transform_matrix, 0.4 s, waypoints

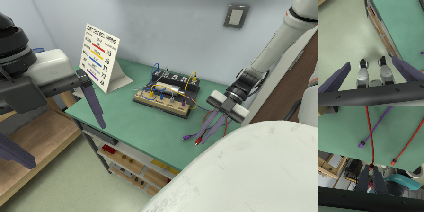R 241 -339 74, 1 76 -65, -97 -16 -20, 13. L 373 -10 244, 0 0 -100, 0 -100 0, 128. Base. Head -40 44. Camera 133 -53 490, 55 -47 -69, -65 -76 0
right matrix: 0.256 -0.966 0.013 0.241 -0.627 -0.156 0.764 -0.339 -0.736 -0.204 -0.646 0.074; gripper: 0.013
left matrix: 1.000 0.000 -0.002 0.373 0.000 -1.000 0.000 -0.010 -0.002 0.000 -1.000 0.244; gripper: 0.128
base: 0.000 0.000 0.000
head: -0.702 0.766

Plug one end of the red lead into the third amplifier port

right matrix: 0.386 -0.814 0.433 0.300 -0.802 -0.065 0.593 -0.375 -0.455 -0.577 -0.679 0.111; gripper: 0.000
left matrix: 1.000 0.000 0.000 0.373 0.000 -1.000 0.000 -0.010 0.000 0.000 -1.000 0.245
